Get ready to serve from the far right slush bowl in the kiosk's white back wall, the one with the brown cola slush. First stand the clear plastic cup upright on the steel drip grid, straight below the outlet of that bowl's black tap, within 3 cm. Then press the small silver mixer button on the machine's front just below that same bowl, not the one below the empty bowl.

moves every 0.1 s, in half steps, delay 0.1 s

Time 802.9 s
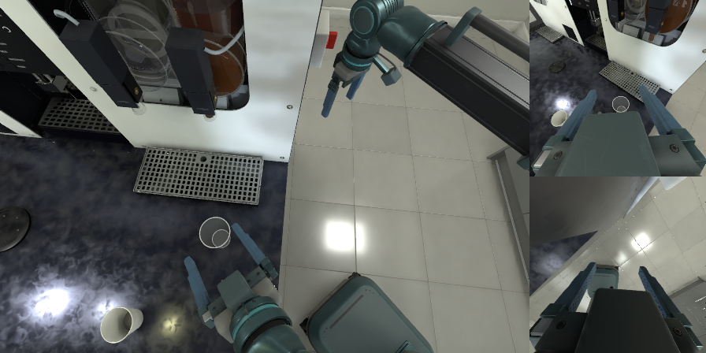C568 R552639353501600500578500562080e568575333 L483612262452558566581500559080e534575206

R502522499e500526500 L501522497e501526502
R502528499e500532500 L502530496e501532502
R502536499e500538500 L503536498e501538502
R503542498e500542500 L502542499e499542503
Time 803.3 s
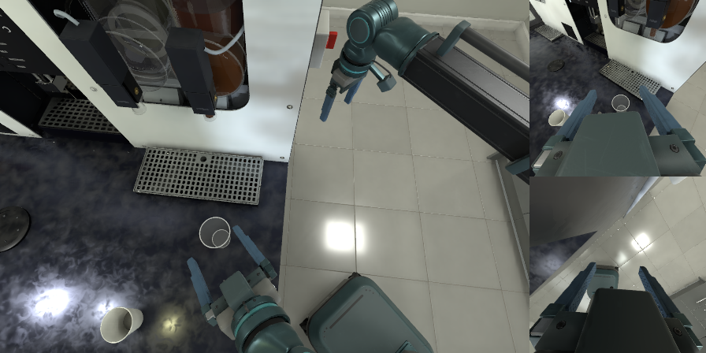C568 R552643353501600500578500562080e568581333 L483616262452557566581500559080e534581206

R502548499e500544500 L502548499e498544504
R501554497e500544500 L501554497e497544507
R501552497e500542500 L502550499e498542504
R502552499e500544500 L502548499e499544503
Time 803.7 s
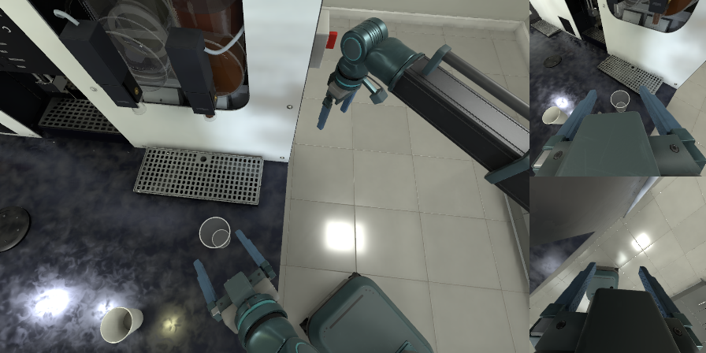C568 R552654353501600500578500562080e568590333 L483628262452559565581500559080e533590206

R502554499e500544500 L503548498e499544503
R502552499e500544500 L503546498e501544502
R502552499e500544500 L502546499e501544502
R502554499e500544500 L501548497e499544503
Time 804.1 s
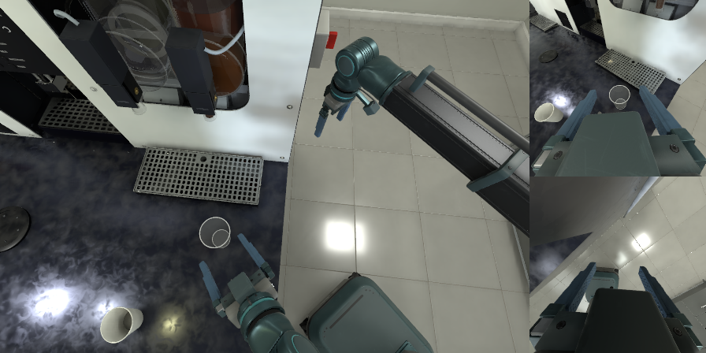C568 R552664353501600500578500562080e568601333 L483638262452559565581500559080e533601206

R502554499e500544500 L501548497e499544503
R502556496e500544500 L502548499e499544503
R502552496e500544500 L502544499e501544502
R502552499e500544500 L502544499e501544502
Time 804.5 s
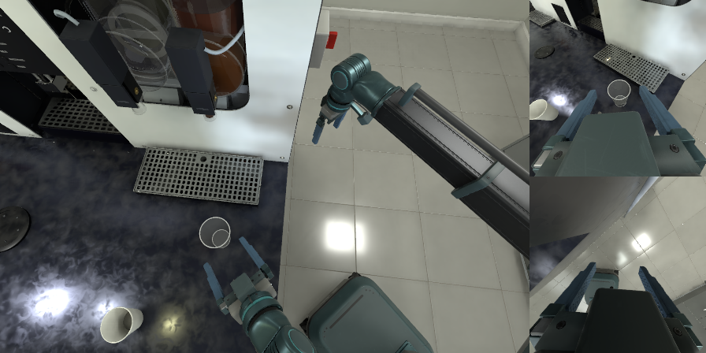C568 R552673353501600500578500562080e568610333 L483647262452559565581500559080e533610206

R500554500e498544501 L501546497e501544502
R502554499e498544501 L502548499e499544503
R502554499e500544500 L502548499e499544503
R502554499e500544500 L502548499e499544503
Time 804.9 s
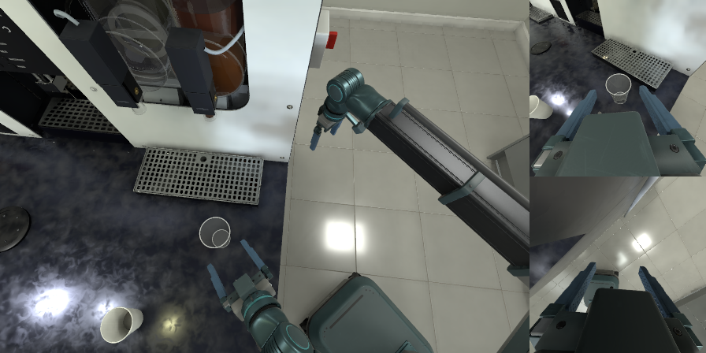C568 R552684353501600500578500562080e568620333 L483658262452559565581500559080e533620206

R502554499e500544500 L501548497e501544502
R502554499e500542500 L501546497e501542502
R502554499e500544500 L503546498e501544502
R502554499e500544500 L502546499e501544502
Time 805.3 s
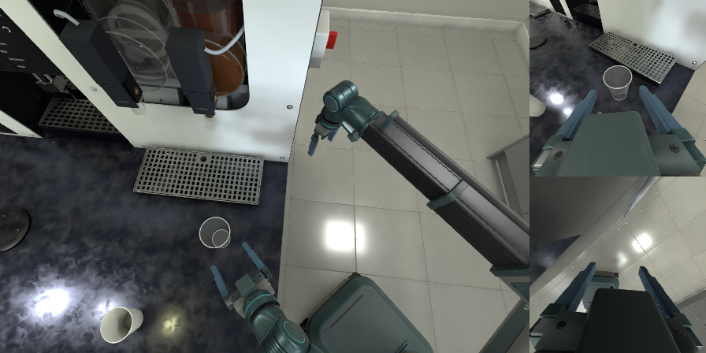C568 R552694353501600500578500562080e568630333 L483668262452559565581500559080e533630206

R501552497e500542500 L502544499e501542502
R501554497e500544500 L502546499e501544502
R502554499e500544500 L502548499e499544503
R502554499e500544500 L502548499e499544503
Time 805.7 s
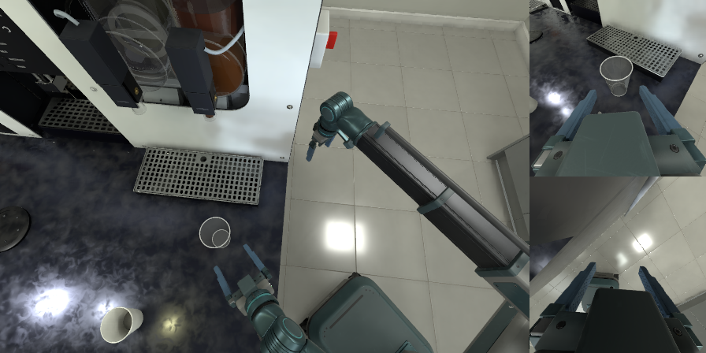C568 R552704353501600500578500562080e568640333 L483678262452559565581500559080e533640206

R502554499e500544500 L502548499e499544503
R502554499e500544500 L501546497e501544502
R502552499e500544500 L501544497e501544502
R502552499e500544500 L502546499e501544502
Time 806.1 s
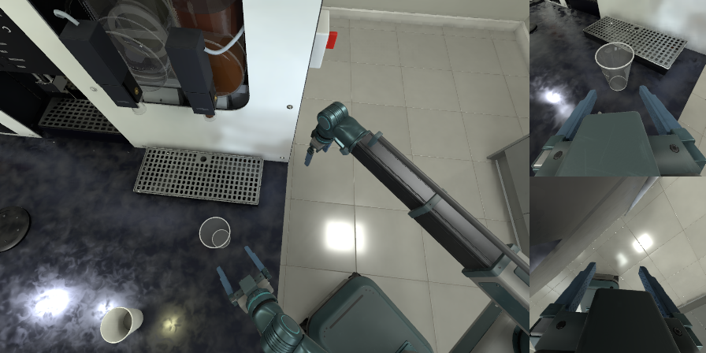C568 R552714353501600500578500562080e568650333 L483688262452559565581500559080e533650206

R502550499e500544500 L502544499e501544502
R502546499e500544500 L502540499e502544499
R501538497e500540500 L502532499e503540498
R499526498e498530501 L502524499e502530499
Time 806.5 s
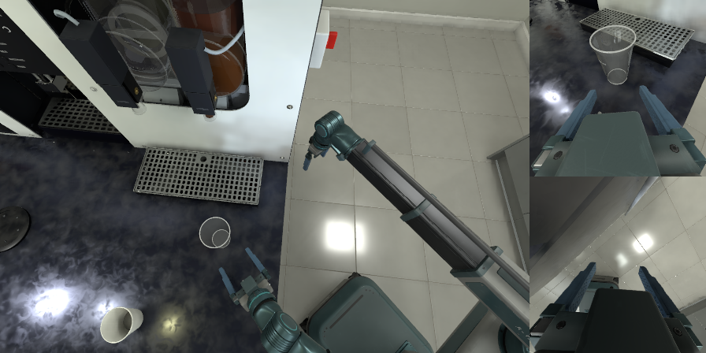C568 R553724353501600500578500562080e568660333 L483697262452558566581500559080e533660206

R500514500e498518501 L501514497e501518502
R502506499e500510500 L501506497e501510502
hold
hold
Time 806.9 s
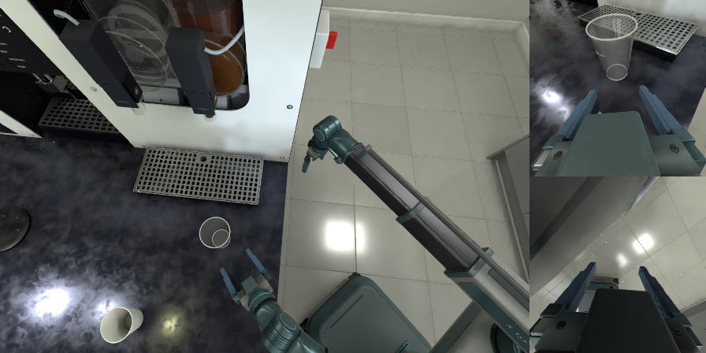C568 R552729353501600500578500562080e568665333 L483702262452557566581500559080e534665206

L491496512
L481498526500498500500
L470498540
L466496544
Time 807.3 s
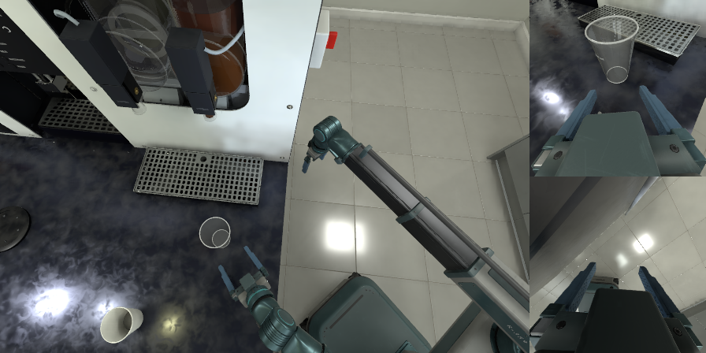C568 R552729353501600500578500562080e568665333 L481702265451557566580500560080e531665208

L463496547
L467496546
L471496544
L472496539
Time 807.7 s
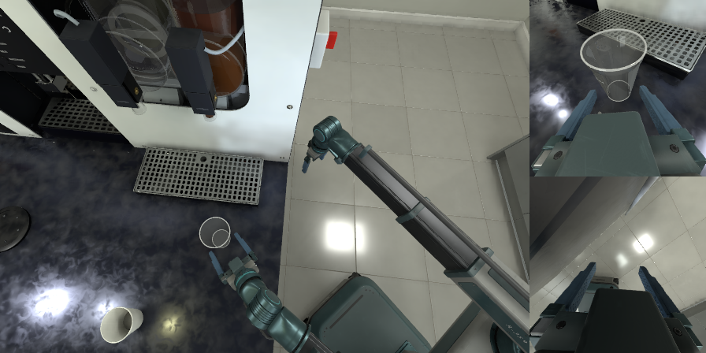C568 R552729353501600500578500562080e568665333 L473702275451557566580500560080e523665218

L477496531
L483496522
L492496510
hold
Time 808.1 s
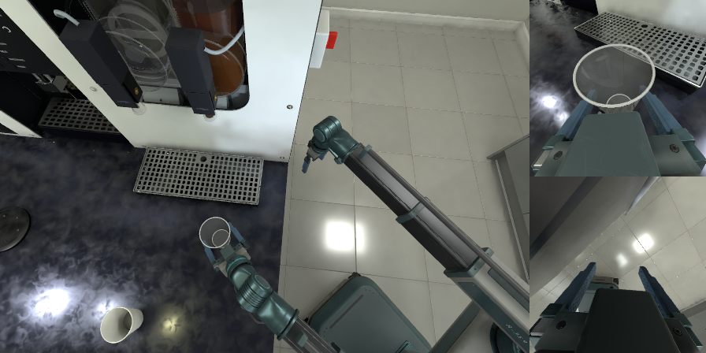C568 R552729353501600500578500562080e568665333 L467702283451557566580500560080e518665225

L503496498500500500496
hold
L502496499
hold
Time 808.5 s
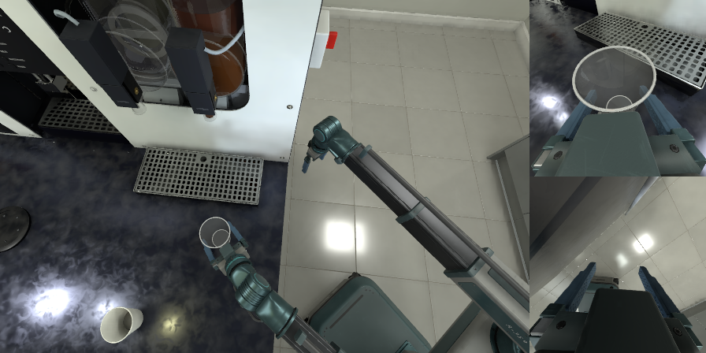C568 R552729353501600500578500562080e568665333 L467702283451557566580500560080e517665226

hold
L502496499500500500496
hold
L502496499500500500496
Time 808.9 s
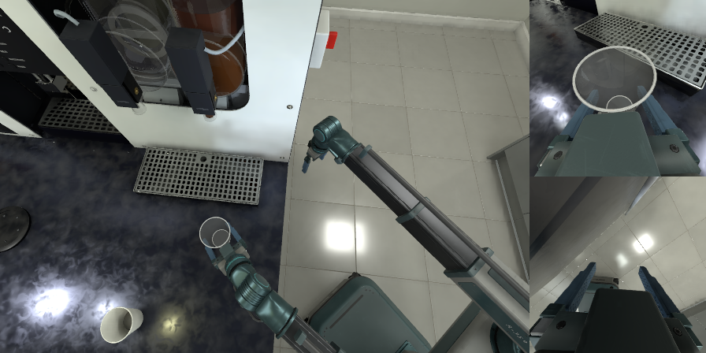C568 R552729353501600500578500562080e568665333 L467702283451557566580500560072e517665226

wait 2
L502496499500500500496
hold
L502496499500500500496
hold
L502496499500500500506
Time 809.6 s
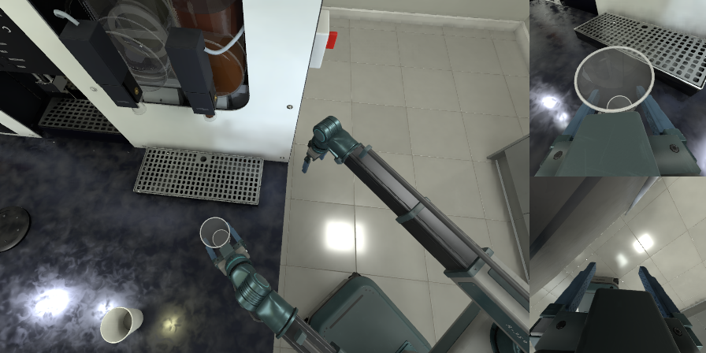C568 R552729353501600500578500562080e568665333 L467702283451557566580500560068e517665226

hold
hold
L499496498
L499496498500500500506
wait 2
R502492499 L502492499
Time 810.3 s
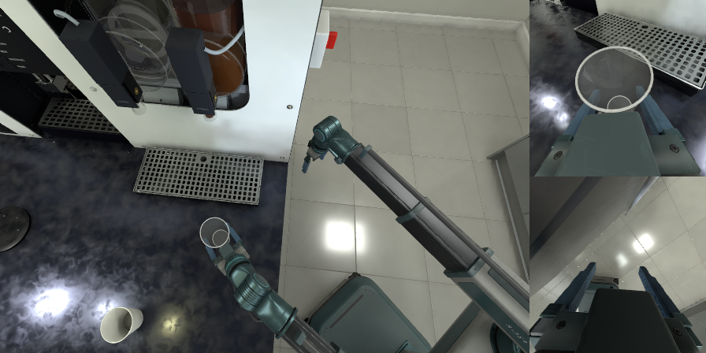C568 R552729353501600500578500562080e568665333 L467702283451557566580500560067e517665226

R502478499e500482500 L502478499e501482502
R502462499e500466500 L502462499e501466502
R502456499e498460501 L502456499500500500506e498460501
R502462499e498466501 L502462499e498466501
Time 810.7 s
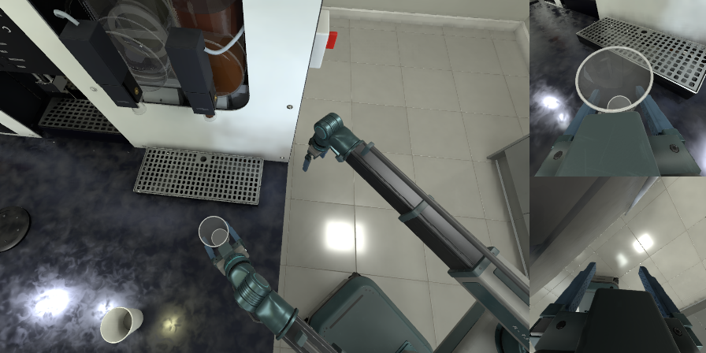C568 R552724353501600500578500562080e568661333 L467697283451557566580500560067e517661226

R500478500e498480501 L502476499e500480500
hold
hold
hold
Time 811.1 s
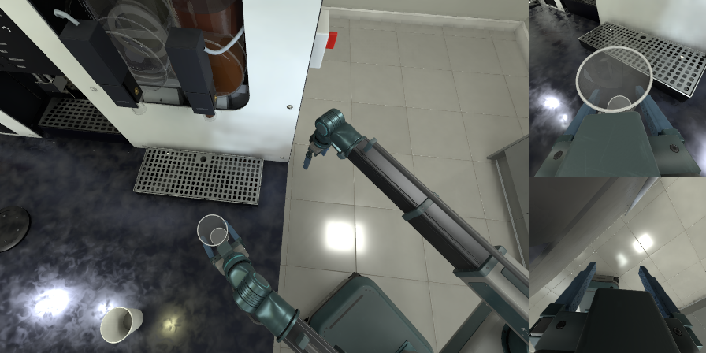C568 R552720353501600500578500562080e568657333 L467693283451557566580500560066e517657226

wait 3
L501484516505504504506
L503472538511506510500
R502496499 L504468559511512510500
L505472572510520508500
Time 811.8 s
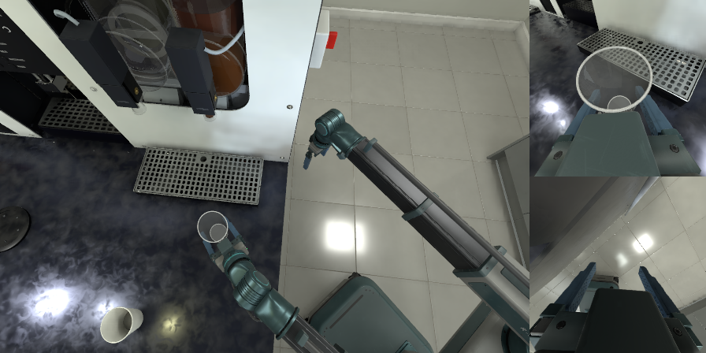C568 R552720353501600500578500562080e568657333 L467691287451553569581500558066e517657227

L505482577507524503500
L508492577503526501500
L509496579500528500500
L508496577500528500500
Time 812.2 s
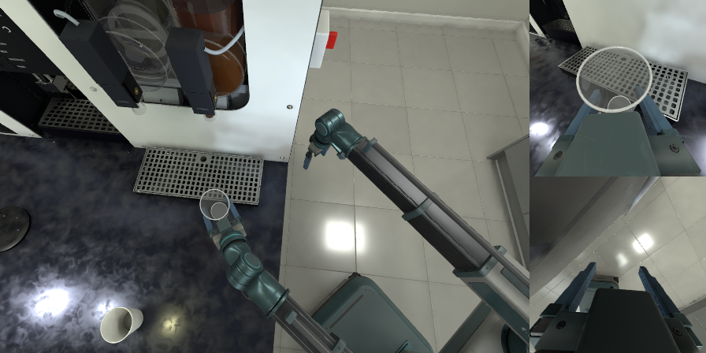C568 R552720353501600500578500562080e568657333 L468688304461548579590501544065e511657237

L508496577500528500500
L509496579500528500500
L511496578500528500500
L510496576500528500500
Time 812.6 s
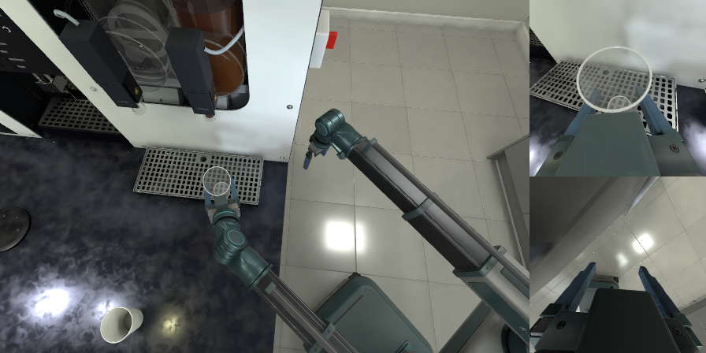C568 R552720353501600500578500562080e568657333 L470688321479549585597501524065e501657251

L509496572500526500500
L508496566499524498500
L507500552497520499500
L505504539496514500500
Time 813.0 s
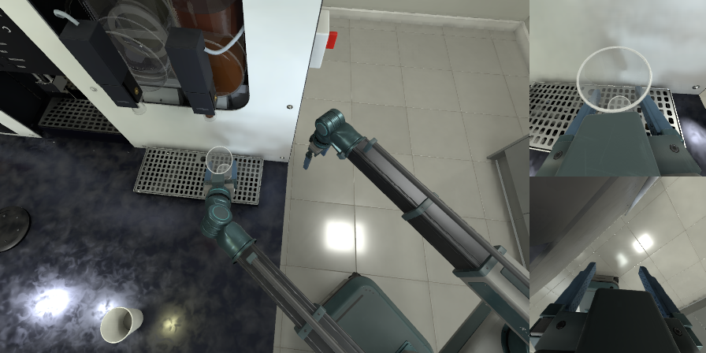C568 R552720353501600500578500562080e568657333 L471688338496549587600501504065e492657265

L506510525493508500500
L504514514490504499500
L501518509488500500500
L500516504488500500500
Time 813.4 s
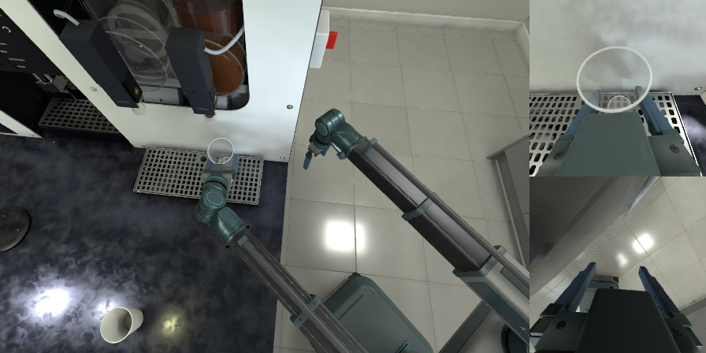C568 R552720353501600500578500562080e568657333 L472690344502553585600500497065e488657273

L501508502493500500500
hold
hold
hold
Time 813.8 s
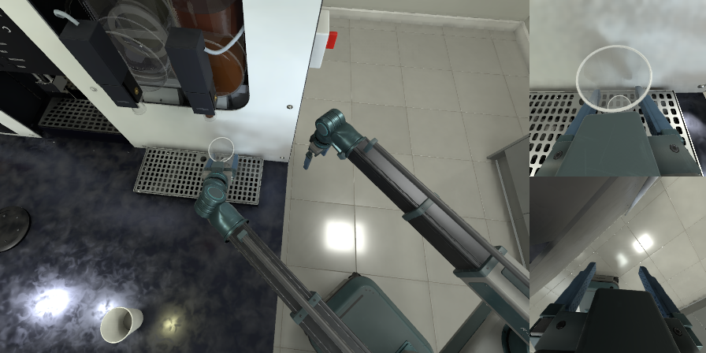C568 R552720353501600500578500562080e568657333 L472693345503558582600500497065e488657276

L500498500498500501516
hold
hold
hold
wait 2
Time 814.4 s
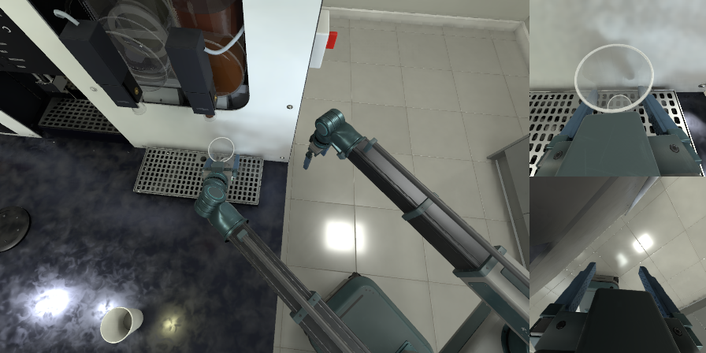C568 R552720353501600500578500562080e568657333 L472694345503558581600500497080e488657276

L501494494
L501494478
L500496458
L500494443
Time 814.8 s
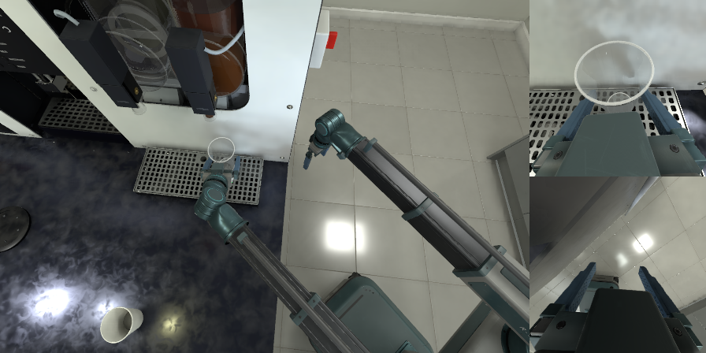C568 R552720353501600500578500562080e568657333 L472694344502558581600500497080e488657274

L501494441
L502494450
L501496464
L500496481
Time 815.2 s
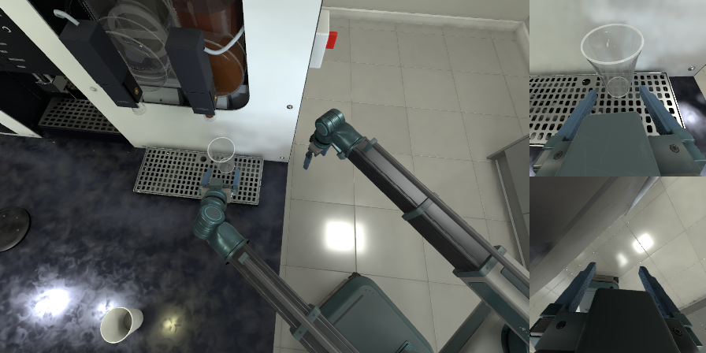C568 R552720353501600500578500562080e568657333 L472694332502558581600500497080e489657263

hold
hold
hold
R501492497 L502492499
R502480499e500486500 L502480499e501486502
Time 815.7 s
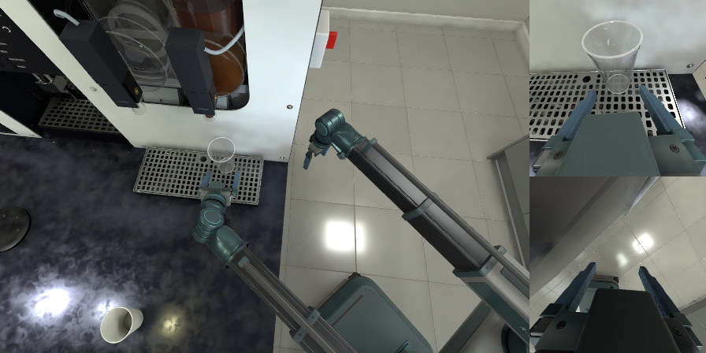C568 R552720353501600500578500562080e568657333 L472694330502558581600500497080e489657261

R502466499e500470500 L502464499e501470502
R502452499e500460500 L502450499e502460499
R501440497e498456501 L502440499e501456497
R502438499e498456501 L502440499e500456496
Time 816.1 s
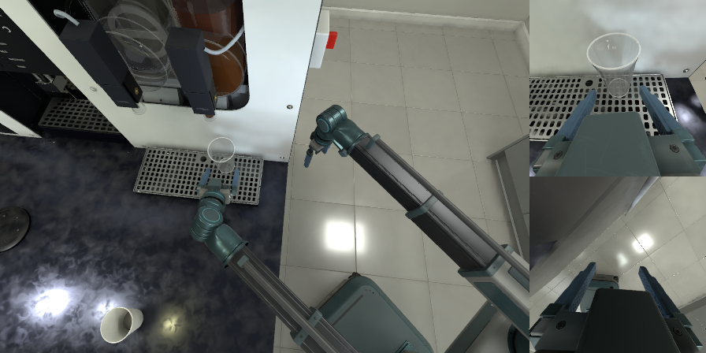C568 R552714353501600500578500562080e568651333 L472688330502558581600500497080e489651261

R502440499e498456501 L502444499e501456497
R502438499e498456501 L501444497e501456497
R502438499e498458501 L501444497e499458498
R502440499e498456501 L502446499e500456500
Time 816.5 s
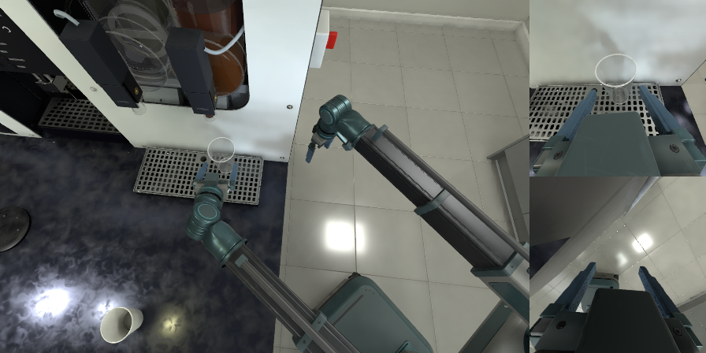C568 R552704353501600500578500562080e568641333 L472677330502557582600500497080e489641261

R502444499e498456501 L502452499e499456503
R502454499e498460501 L502462499e501460506
L502478499
hold
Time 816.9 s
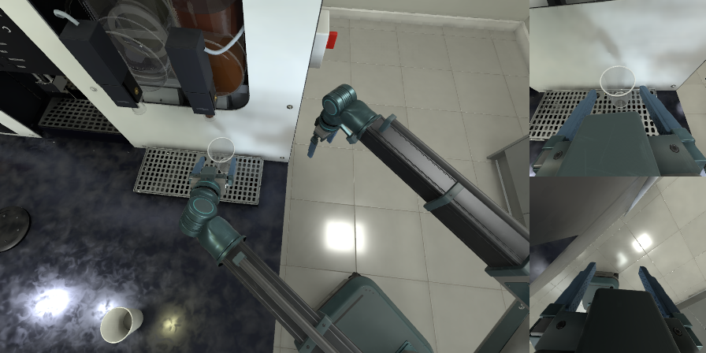C568 R552695353501600500578500562080e568631333 L472668330502558581600500497080e489631261

L502498499
hold
hold
L496478509509502499460
